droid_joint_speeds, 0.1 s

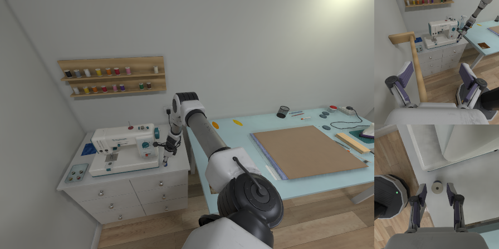R joints 101 35 82 53 -15 -117, 561 -469 64, 29 17 -94, 50 -86 -1, 45. L joints 170 70 108 3 -45 86, 513 356 501, 41 -84 -35, -90 -42 -4, 96. Torso joints 780. Camera 104 -70 844, 44 -64 -63, -82 -57 0

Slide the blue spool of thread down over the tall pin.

[-0.21, -0.07, -0.17, 0.29, -0.09, -0.21, 0.53, 0.01, 0.01, 0.00, -0.01, 0.00, 0.01, 0.00, 0.000]
